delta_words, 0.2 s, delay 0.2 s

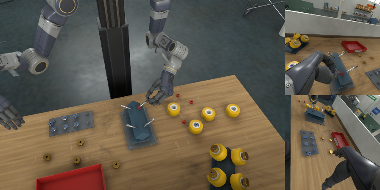R -515 717 506, 0 100 0, 86 0 -51, 96, tips 15 -12 123, 21 106 124, 4 106 125, -13 107 122, -28 104 102. L 28 740 613, -69 70 -19, -26 1 97, 14, tips 15 -32 125, 24 -61 125, 5 -61 125, -10 -43 56, -22 -42 50. Base. Camera 870, 0 76 65, 100 0 0

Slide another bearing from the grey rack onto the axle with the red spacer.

R right 0 L left 5 down 5 close 14t500488497i499505498m500507497r500500501l500500500 B500500500
